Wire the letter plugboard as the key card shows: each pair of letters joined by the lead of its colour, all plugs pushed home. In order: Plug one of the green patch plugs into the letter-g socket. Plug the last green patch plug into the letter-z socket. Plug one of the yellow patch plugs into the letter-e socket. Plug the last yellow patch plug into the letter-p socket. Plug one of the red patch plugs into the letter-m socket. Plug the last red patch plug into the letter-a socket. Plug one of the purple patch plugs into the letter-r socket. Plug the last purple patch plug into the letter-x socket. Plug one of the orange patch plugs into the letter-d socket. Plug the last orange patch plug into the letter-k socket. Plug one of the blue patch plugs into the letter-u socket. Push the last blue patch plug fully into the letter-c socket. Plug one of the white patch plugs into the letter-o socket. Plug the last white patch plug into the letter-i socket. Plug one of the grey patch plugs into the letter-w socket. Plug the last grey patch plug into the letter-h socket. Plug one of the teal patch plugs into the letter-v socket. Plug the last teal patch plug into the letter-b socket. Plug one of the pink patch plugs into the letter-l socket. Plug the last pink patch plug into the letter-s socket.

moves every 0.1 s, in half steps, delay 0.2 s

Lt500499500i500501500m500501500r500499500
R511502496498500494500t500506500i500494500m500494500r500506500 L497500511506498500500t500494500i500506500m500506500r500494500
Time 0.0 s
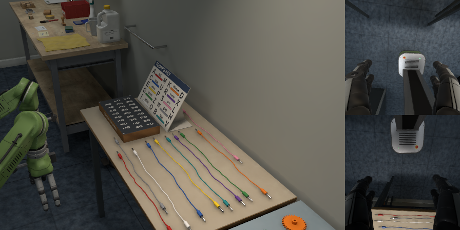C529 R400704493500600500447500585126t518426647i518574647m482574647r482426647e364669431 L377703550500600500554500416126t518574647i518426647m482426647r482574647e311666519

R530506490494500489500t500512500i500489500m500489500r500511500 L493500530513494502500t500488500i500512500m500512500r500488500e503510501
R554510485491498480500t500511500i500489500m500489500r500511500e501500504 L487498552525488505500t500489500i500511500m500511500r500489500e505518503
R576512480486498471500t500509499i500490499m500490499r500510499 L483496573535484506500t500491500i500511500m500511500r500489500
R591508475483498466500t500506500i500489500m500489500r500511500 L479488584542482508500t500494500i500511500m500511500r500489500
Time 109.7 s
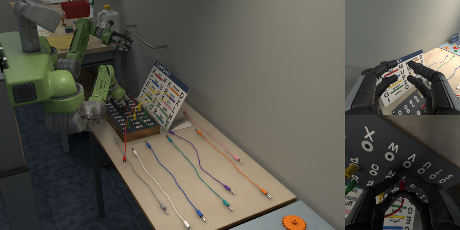C529 R437738707524590536416500554013t518486647i518515646m482504646r482493646e418693608 L444666744592535484483500401021t518519647i518482647m482482646r482519646e377676684

R498476492m500507501r500493501 L505506477501496510500
R498462488501502502500m500500501r500499500 L506512467503494516500
R503440482497506503500m500498500r500502500 L510524453503488522500
R511420475491510505500 L513530443502482527500
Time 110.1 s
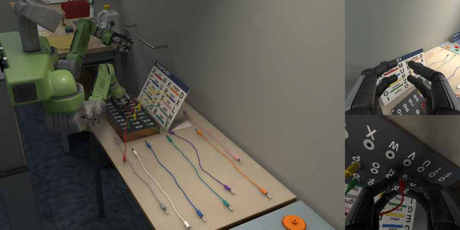C529 R437735707524590536416500554020t518482647i518518646m482521647r482479647e418693608 L445668742591540486485499401021t518519647i518482647m482482646r482519646e378677681

R524410463486516509500m500499500 L513522448502484520500
R537416452483520514500 L507508462502490512500
R549426444485520513500 L504502480500496506500
R559440435487518511500
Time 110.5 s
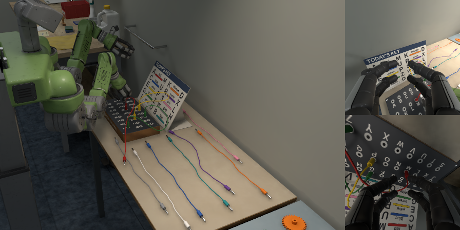C529 R441718701522593528421500562021t518482647i518519646m482519647r482481646e421684610 L448674732584554497497500400021t518519647i518482647m482482646r482519646e380683670

R567460426490514507500e542500487
R571474421495508504500e542524474
R571492414501502497500
R569502413506494492500
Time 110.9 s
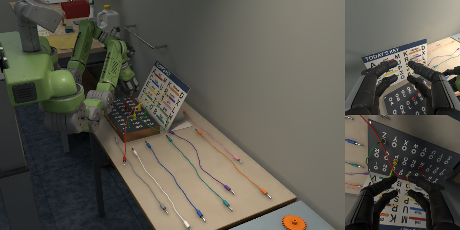C529 R454708687518596520429499570021t518482647i518519646m482519647r482481646e430685607 L448674731583555498498500400021t518519647i518482647m482482646r482519646e381683670

R566514412512488486500
R564520412517482482500
R562530411523476480500
R559534410527472479500
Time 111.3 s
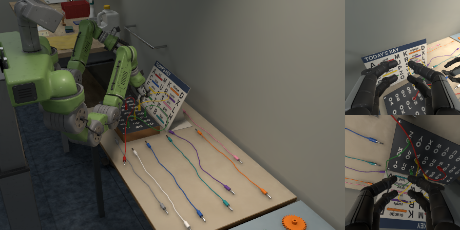C529 R469708669524593529425499566021t518482647i518519646m482519647r482481646e435702593 L448674731583555498498500400021t518519647i518482647m482482646r482519646e381683670

R558534406531470480500
R554530407534468481500
R547524416528472483500
R538516429521480487500
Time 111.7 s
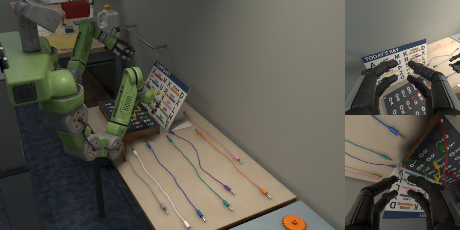C529 R483716648527577557411498545021t518482647i518519646m482518647r482481646e437724569 L448674731583555498498500400021t518519647i518482647m482482646r482519646e381683670

R527508447515488493500
R516502465
R507500481502498499500
R502498493
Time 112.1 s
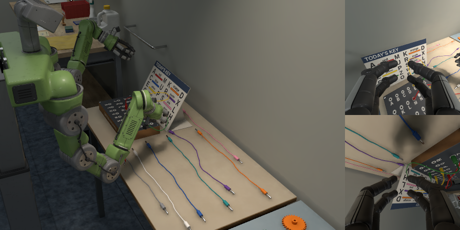C529 R489718637526569568407499536021t518482647i518519646m482518647r482481646e436730556 L448674731583555498498500400021t518519647i518482647m482482646r482519646e381683670

hold
hold
hold
hold
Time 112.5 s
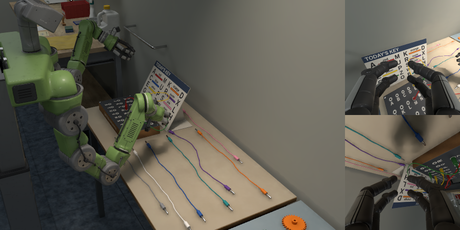C529 R490718636525568568406500535021t518482647i518519646m482518647r482481646e436730556 L448674731583555498498500400021t518519647i518482647m482482646r482519646e381683670

hold
R497498499
hold
R499498498
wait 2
B503504500
B509514501
